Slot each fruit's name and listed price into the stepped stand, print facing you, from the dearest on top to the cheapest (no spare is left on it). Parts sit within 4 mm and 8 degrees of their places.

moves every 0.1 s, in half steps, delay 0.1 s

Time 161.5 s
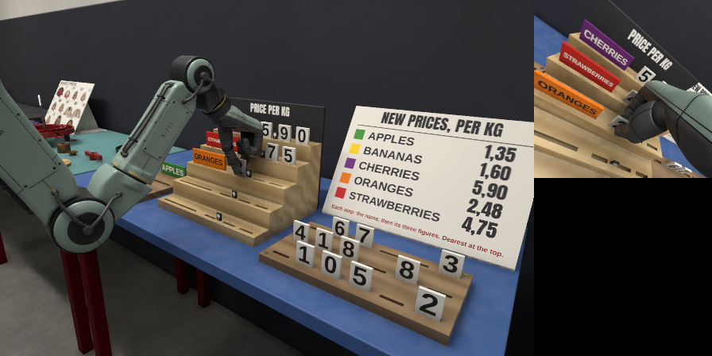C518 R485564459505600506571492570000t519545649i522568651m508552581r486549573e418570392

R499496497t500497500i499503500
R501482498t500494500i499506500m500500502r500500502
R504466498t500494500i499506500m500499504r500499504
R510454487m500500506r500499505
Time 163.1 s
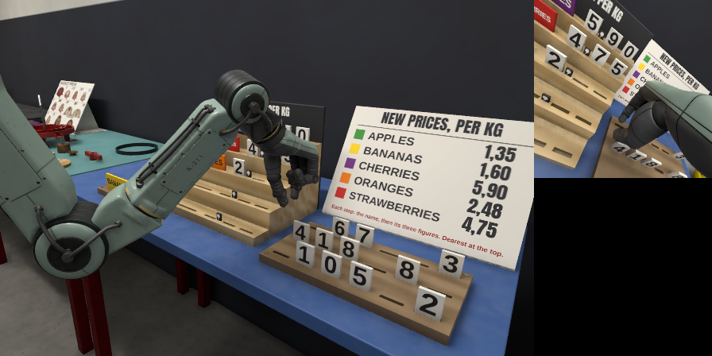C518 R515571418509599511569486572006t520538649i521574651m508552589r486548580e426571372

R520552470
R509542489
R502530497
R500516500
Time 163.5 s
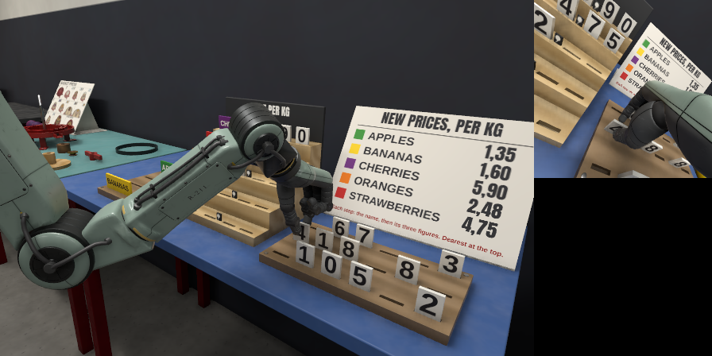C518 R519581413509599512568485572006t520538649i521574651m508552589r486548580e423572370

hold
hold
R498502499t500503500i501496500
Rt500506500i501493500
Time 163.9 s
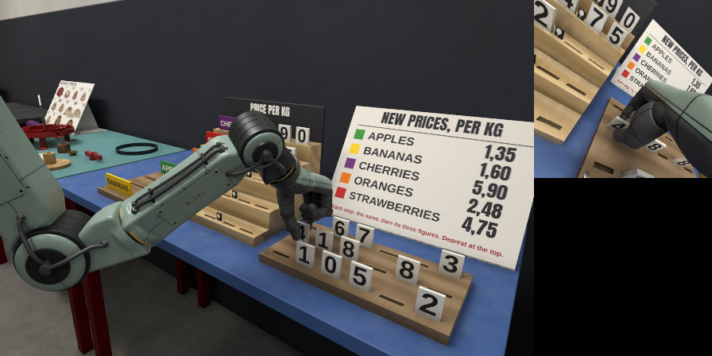C518 R519583412510599511568485571005t520538649i521573651m508552589r486548580e422572370

R501502498i501493500
Rt500506500i501493500
Rt500505500i501494500
Rt499501499i500496499
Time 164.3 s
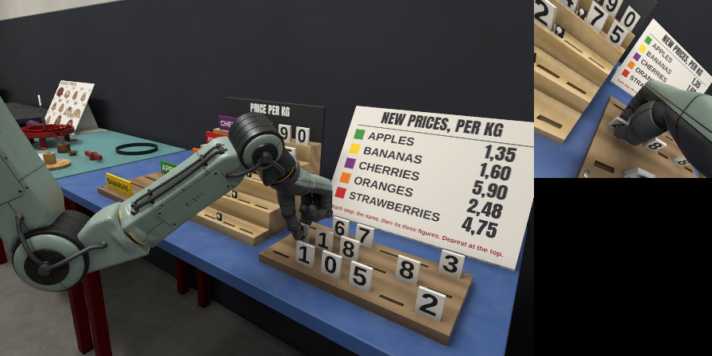C518 R519583412510599511568485571000t520544649i522567652m508552589r486548580e422572370

Rt500504498i501493497m500500499r500500499
R500498500t500506498i500495498m500500497r500500496
R498486499m500500496
R498470499i500497499m500500496r500500496
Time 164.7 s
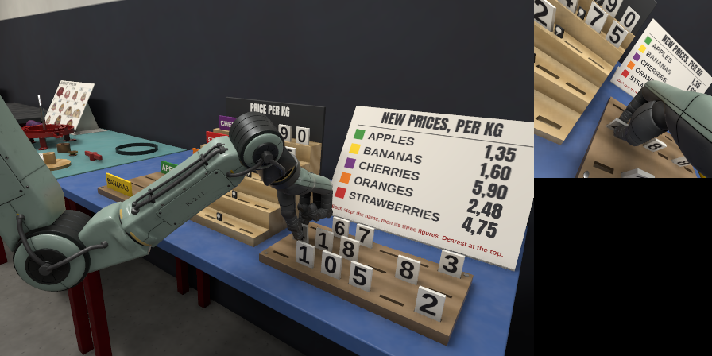C518 R520582412510599511568485571000t519542649i522563650m508552586r486548577e422572370

R493446503t501507498m500500496r500500497
R487430513
R477424535m500501497r500501498
R466426556499502502500
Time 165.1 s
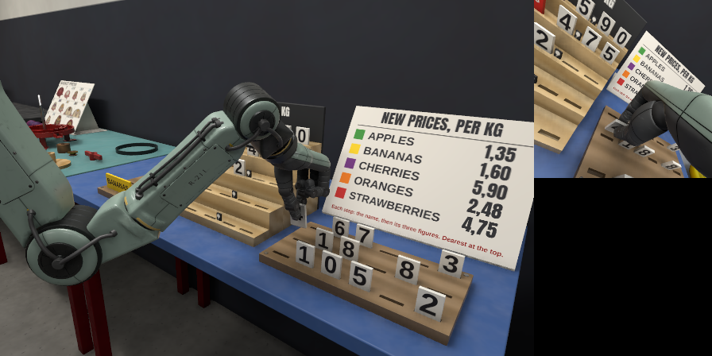C518 R516568416510599511569485571000t519542649i522562650m508552582r486549574e427570372

R459432571
R454440580498502503500
R452450583
R449460584499502502500
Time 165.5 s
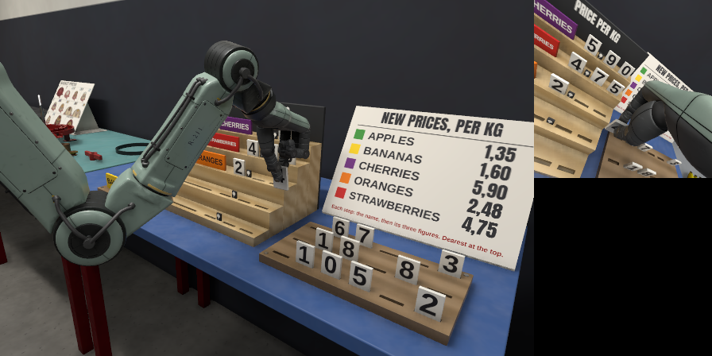C518 R506554433509599510570487570000t519542649i522562650m508553581r486549573e431567382

R451474580499502502500
R458490573
R472508551499500502500
R483524527
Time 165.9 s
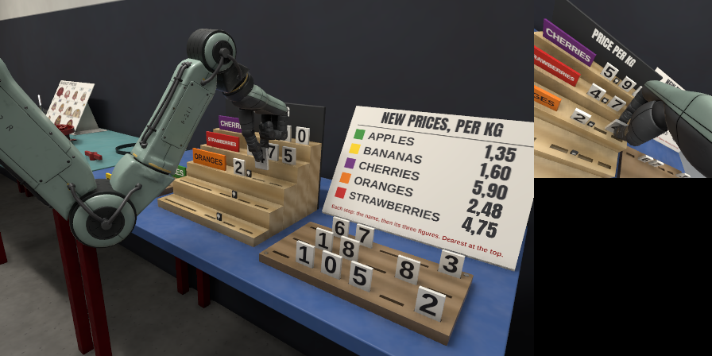C518 R497552448508599508571488569000t519542649i522562650m508553581r486549573e429566391

R491524511
R497516501
R500508500
hold
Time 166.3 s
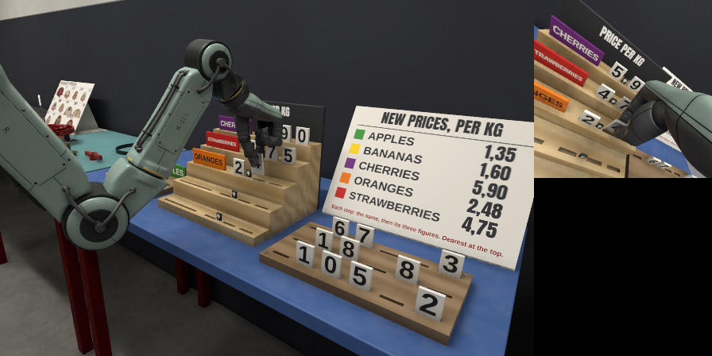C518 R496556450508599509571488569000t519542649i522562650m508553581r486549573e426567390

hold
hold
R505512499501504503500
R508522498500506504500
R505522499
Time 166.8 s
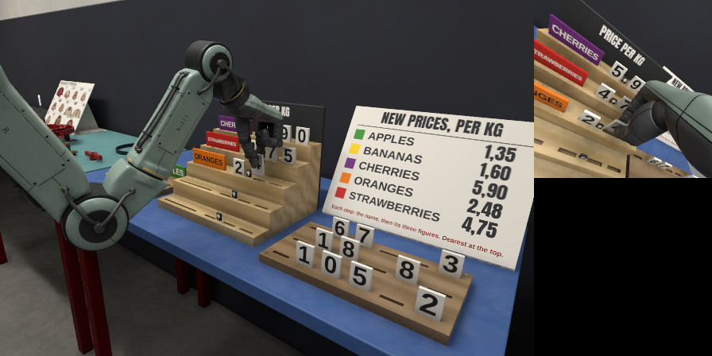C518 R497557449506599509572489568000t519542649i522562650m508553581r486549573e425568389

R503518499
R500516500
R500516500
R500512500
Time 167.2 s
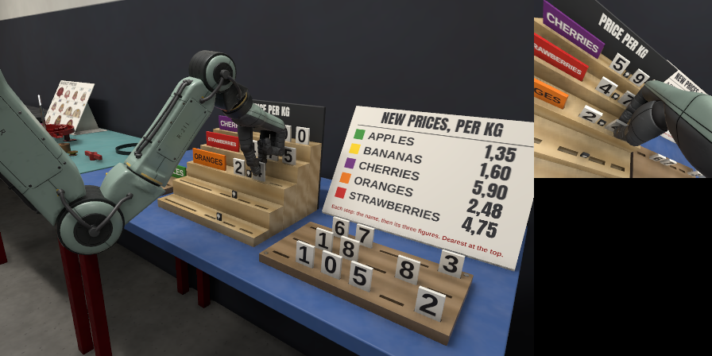C518 R497561449506599508573490568000t519542649i522562650m508553581r486549573e423569388

R500510500
hold
hold
R500506500499500502500t501506499i500499500
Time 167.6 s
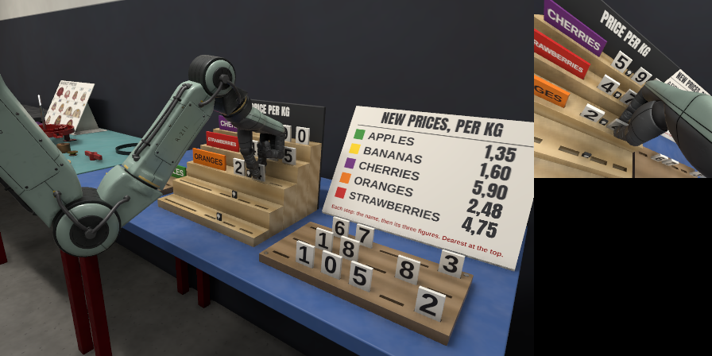C518 R497562450506599509573490568000t520542649i522562650m508553581r486549573e423569388

R498506499t500502499i500499500
R498506496t500499500i500501500
R498504496
R497502493t500498500
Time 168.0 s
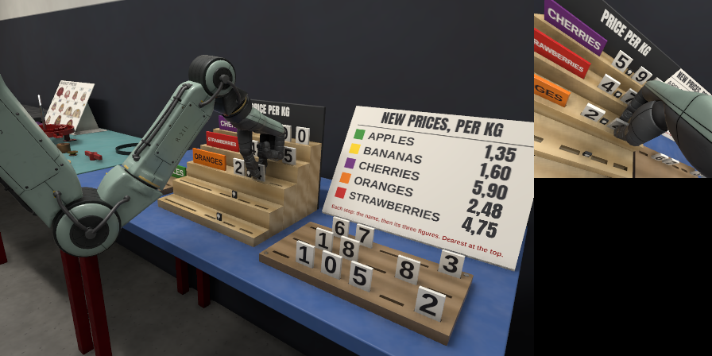C518 R497563449506599508573490568000t519542649i522564651m508553581r486549573e423569388

R497500493t500498500i500501500
R496484495t500496500i499503501
R499466495t500494500i498512501m500500503r500500502
R508452486t500494500i497517500m500499505r500499504
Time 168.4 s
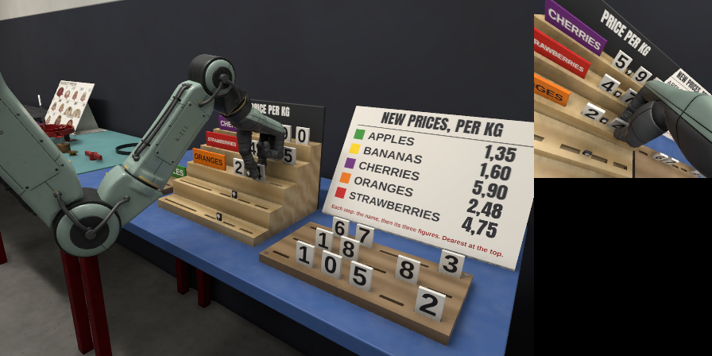C518 R497562449505600508573490568001t519540649i522566651m508553581r486549573e423569388

R521454473t500497500i498513497m500499506r500499505
R540472454501498498500t500500499i500503497m500500505r500499504
R554492437t500502500i500497499r500500503
R561508427501498498500t500503500i500496501m500500502
